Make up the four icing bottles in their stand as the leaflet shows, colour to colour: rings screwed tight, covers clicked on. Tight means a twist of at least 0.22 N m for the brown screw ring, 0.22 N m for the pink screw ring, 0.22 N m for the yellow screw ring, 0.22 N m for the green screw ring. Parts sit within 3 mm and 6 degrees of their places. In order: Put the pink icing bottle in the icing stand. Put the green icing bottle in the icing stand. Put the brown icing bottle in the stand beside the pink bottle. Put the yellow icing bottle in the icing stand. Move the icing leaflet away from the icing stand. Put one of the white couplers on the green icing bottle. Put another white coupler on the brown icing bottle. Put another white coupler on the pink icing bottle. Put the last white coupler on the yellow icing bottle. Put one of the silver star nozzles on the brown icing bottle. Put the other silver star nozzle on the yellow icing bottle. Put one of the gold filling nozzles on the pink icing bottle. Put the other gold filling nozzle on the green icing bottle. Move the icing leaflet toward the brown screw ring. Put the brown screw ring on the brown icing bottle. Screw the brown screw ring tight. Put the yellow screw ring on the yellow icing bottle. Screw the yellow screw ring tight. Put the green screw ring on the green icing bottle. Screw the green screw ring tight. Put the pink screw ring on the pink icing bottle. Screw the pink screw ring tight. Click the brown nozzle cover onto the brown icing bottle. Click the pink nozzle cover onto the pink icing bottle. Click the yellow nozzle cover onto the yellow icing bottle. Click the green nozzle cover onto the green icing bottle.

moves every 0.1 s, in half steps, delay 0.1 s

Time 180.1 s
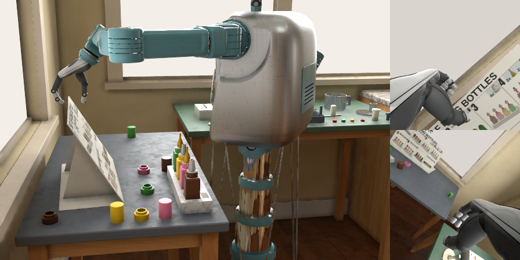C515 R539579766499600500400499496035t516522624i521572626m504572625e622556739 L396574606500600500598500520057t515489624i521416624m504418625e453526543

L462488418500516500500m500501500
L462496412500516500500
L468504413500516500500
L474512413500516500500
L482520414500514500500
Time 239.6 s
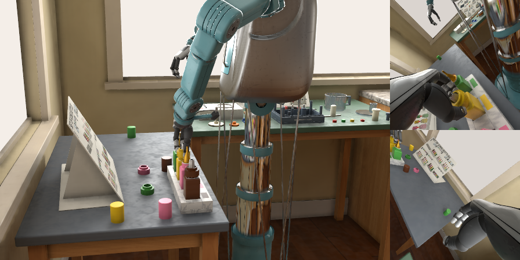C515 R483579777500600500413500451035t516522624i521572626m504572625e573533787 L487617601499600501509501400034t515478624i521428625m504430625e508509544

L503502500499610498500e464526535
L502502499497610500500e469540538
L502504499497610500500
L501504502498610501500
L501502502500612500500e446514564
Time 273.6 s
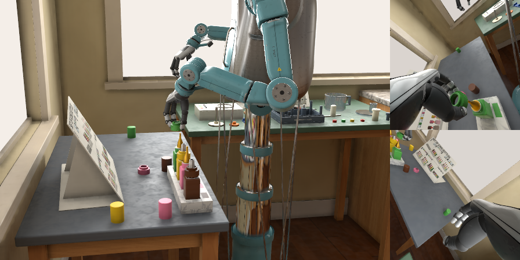C515 R483579777500600500413500451035t516522624i521572626m504572625e573532787 L483600620501600500564499423034t515479624i521430625m504429625e563565578

L501548502
L500546500
L500534500
L501520502
L500510500
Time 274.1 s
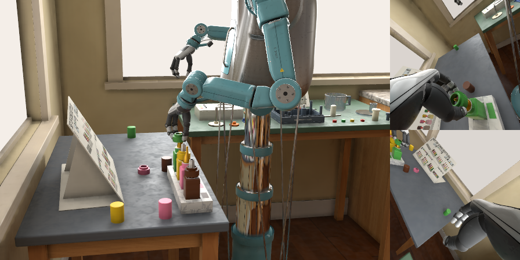C515 R483579777500600500413500451035t516522624i521572626m504572625e573532787 L484610620501600500564499423034t515479624i521430625m504429625e564565580

hold
hold
hold
L502500499
L504502499
L504504499
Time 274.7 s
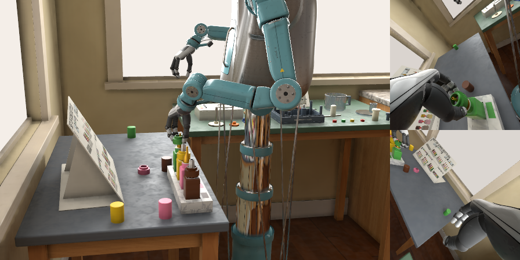C515 R483579777500600500413500451035t516522624i521572626m504572625e573532787 L484611620501600500564499423034t515479624i521430625m504429625e565565580

L503508500t504472492m500510497
L500512500
L500512500
L500512500
L500512500
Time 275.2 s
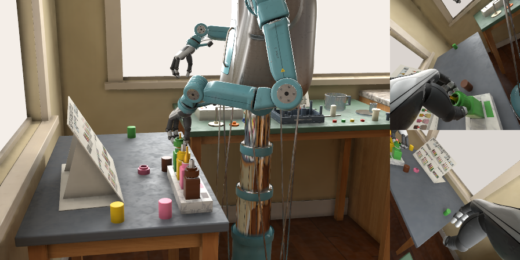C515 R483579777500600500413500451035t516522624i521572626m504572625e573532787 L484614620501600500564499423034t516479625i521430625m504430625e565565581

L500510500
L500510500
L500510500t501472492
hold
L500502500
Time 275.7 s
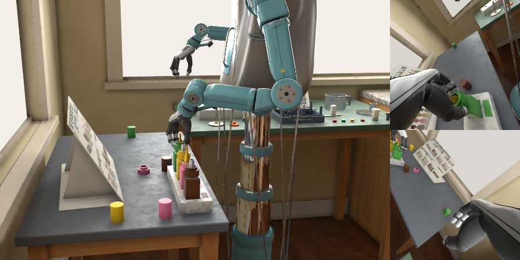C515 R483579777500600500413500451035t516522624i521572626m504572625e573532787 L484616620501600500564500423034t516479625i521430625m504430625e565565581

hold
hold
L500502500500512503500
L502502499500526503500
L502502499500546500500
L500502500500564500500
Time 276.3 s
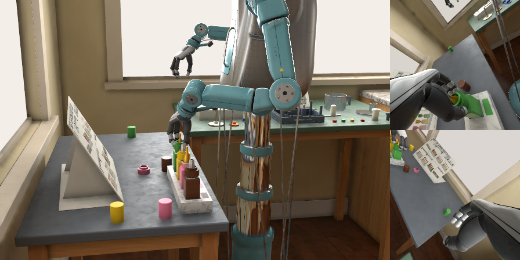C515 R483579777500600500413500451035t516522624i521572626m504572625e573532787 L484616620500600500548500413034t516479625i521430625m504430625e561564576

L500502497500582500500
L500502497500598500500
L499502498499604498500
L499502498499606498500
L499502498500606500500e401488521
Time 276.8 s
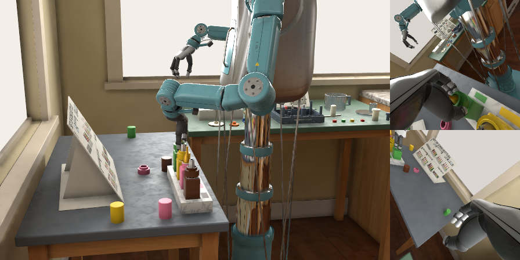C515 R483579777500600500413500451035t516522624i521572626m504572625e573532787 L485616620499600500464500407034t516479625i521430625m504430625e535560569

L499502498500606500500t500472491
L497502500499606498500
L497502500499606498500e408466523
L497502503500606500500e402450512
L497502500498606501500e406442514
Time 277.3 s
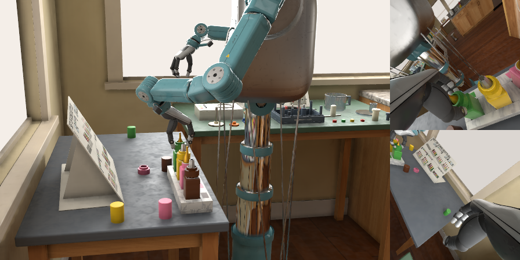C515 R483579777500600500413500451035t516522624i521572626m504572625e573532787 L484616620500600501402500479034t516479624i521430625m504430625e511552574

L497502500498604501500e418444523
L497502500500604500500e427448531
L497502503500606500500e440454533
L498502501498604501500e454464532
L498502501500586500500
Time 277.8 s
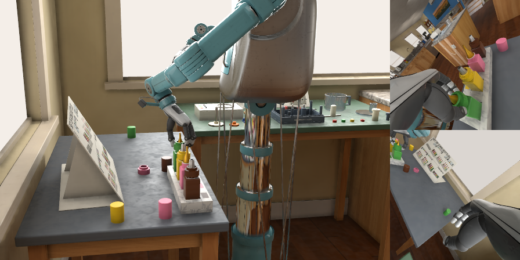C515 R483579777500600500413500451035t516522624i521572626m504572625e573533787 L484616619500600500427500568034t515479624i521430625m504429625e493539581

L500502503500564500500e481482518
L500502503500536500500
hold
hold
hold
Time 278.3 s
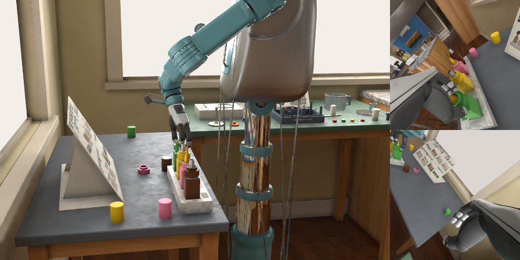C515 R483579777500600500413500451035t516522624i521572626m504572625e573532787 L484616619500600500451501587034t515479624i521430625m504429625e491537584

Le482478507
Le467458516
Le465450523
Le466450528
Le468450534
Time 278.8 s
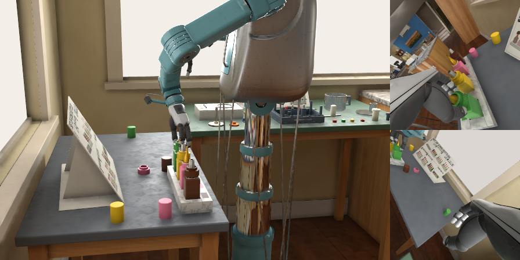C515 R483579777500600500413500451035t516522624i521572626m504572625e573532787 L484617619500600500451500587034t515479624i521430625m504429625e484527588

Le472450538
Le476452543
Le478454546
Lt499480496i500512497m501507498e482458545
Lt500494499i500504499m500502499e490472532
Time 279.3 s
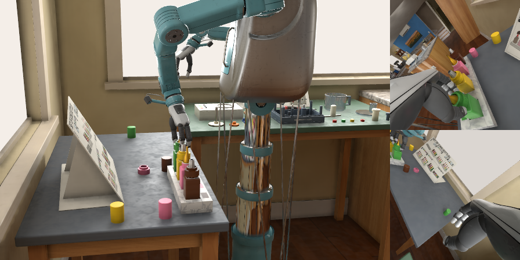C515 R483579777500600500413500451035t516522624i521572626m504572625e573533787 L483616619500600500450500587034t515479624i522430625m504429625e477514599

L501500502500498500500t500501500i500499500m500499500
L501500502500496500500t500501500i499499500m500499500
L500502500500492500500t500501500i500498500m500498500
L500502500500482500500t500502500i500498500m500498500
L501500502500466500500t500505500i500493500m500494500e501500486
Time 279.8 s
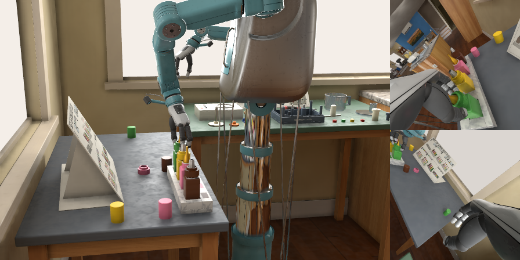C515 R483579777500600500413500451035t516522624i521572626m504572625e573533787 L484617619500600500444500583040t515482624i521427626m504426625e477513600

L501500502503438500500t500507500i500491500m500493500
L500500500501412502500t500505500i500494500
L502500499500400500500t500502500
L502500499502400499500
L500500500502400499500
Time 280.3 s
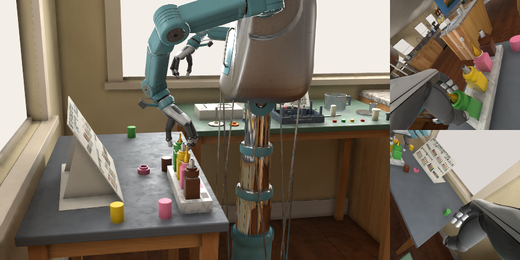C515 R483579777500600500413500451035t516522624i521572626m504572625e573533787 L484617620499600500402500520053t515488624i521419626m504419625e480516586

L501500502502400499500
L501498502502400499500
L500498500501400502500e534492424
L501500502501400502500
L501500502503400500500
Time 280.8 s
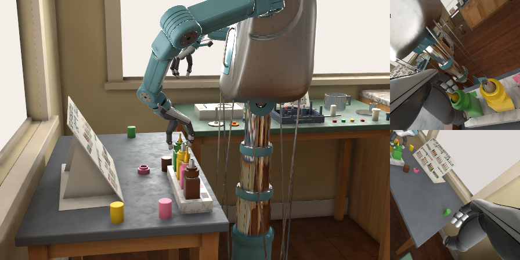C515 R483579777500600500413499451035t516522624i521572626m504572625e573533787 L484616620499600500427499432053t515488624i521419626m504419625e488515566

L501500502502400499500
L501500502500400500500
L500498503501400502500
L501496504504400502500
L500498503503402500500e499484496
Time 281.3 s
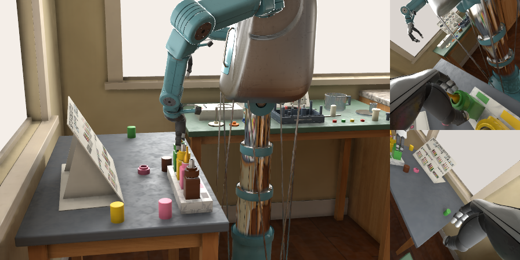C515 R483579777500600500413499451035t516522624i521572626m504572625e573533787 L484616621500600500513500401053t515487624i521419626m504419625e494510556

L497500500500402500500
L499502496497402500500
L500500497500402500500
L500500500501400502500
L498500501500400503500e535580502
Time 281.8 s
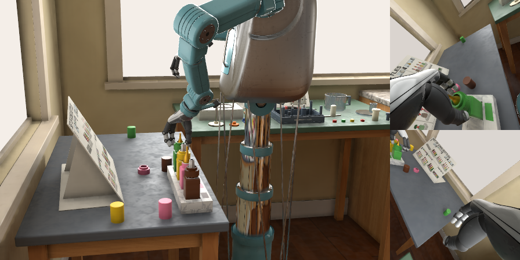C515 R483579777500600500413500451035t516522624i521572626m504572625e573532787 L483616620500600501587500451053t515487624i521419626m504419625e498518555

L498500501498400501500e542590510
L499500498498402501500
L500500500500418503500
L498498501500438503500
L497498503501466502500e498520523
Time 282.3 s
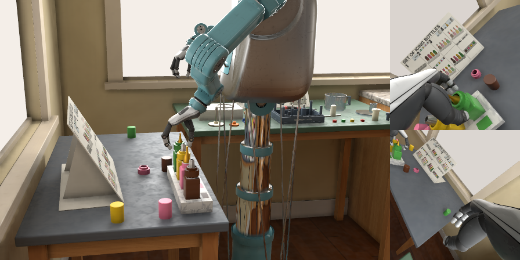C515 R483579777500600500413500451035t516522624i521572626m504572625e573532787 L483616620500600500596500529053t515487624i521419626m504419625e504536561

L498500501
hold
hold
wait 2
L500500503
hold
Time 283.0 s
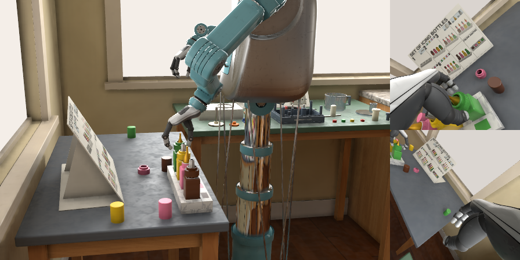C515 R483579777500600500413500451035t516522624i521572626m504572625e573532787 L483616620499600501594500533053t515487624i521419626m504419625e504537562

L498500501
hold
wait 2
L500502500499500498500t500494500i500505500m500505500
L501502502499502498500
L500502500t500495500i500505500m500505500
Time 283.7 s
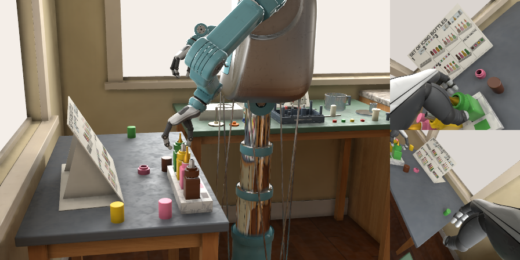C515 R483579777500600500413500451035t516522624i521572626m504572625e573532787 L483616620500600500595500532046t515484624i521423626m504423625e504537562

L500502500500502500500t500501500i500505500m500505500
L502502499500502500500i500506500m500505500
L500502500500504500500i500506500m500505500
Li500506500m500505500
L500500500500502500500i500501500m500505500
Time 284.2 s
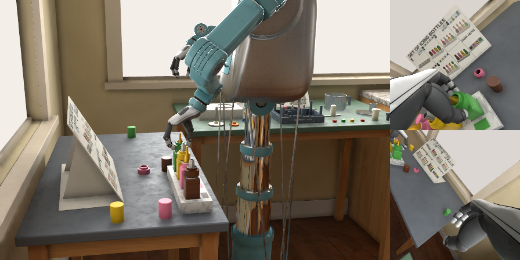C515 R483579777500600500413500451035t516522624i521572626m504572625e573532787 L483617620500600500595500530040t515485624i521430626m504429625e504537562

L502500499500504500500m500505500
L502502499500508500500t501493499i500505499m500501499
L501502502500518500500t501482497i499512497m501503498
L501500502500532500500t501482497m501504498
L501500502500554500500t501481497i499513497m501505499e496464473
